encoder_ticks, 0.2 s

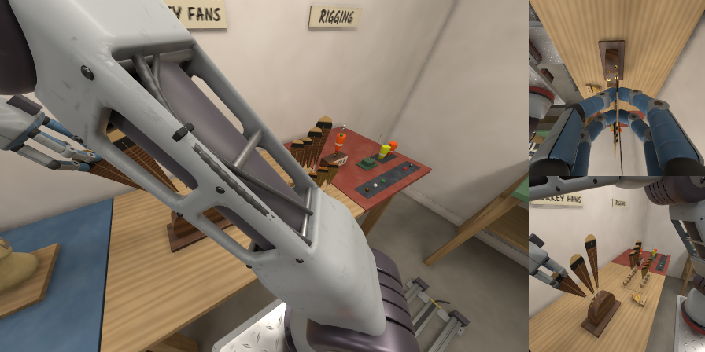R joints -43 35 66 -22 99 44, 753 322 361, 1 -50 -87, 100 0 1, 0, tips 19 -4 146, 18 6 146, -18 5 145, -18 -6 145. Torso joints 430. Base. Camera 276 147 590, 65 -38 -65, -51 -86 0
1558,2451,2795,1799,3178,2545,0,19,-4,146,18,6,146,-18,5,145,-18,-6,145,430,0,0,2048

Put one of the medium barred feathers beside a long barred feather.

1557,2451,2797,1799,3177,2547,0,18,23,127,18,-33,114,-18,-32,117,-18,30,120,430,0,0,2048
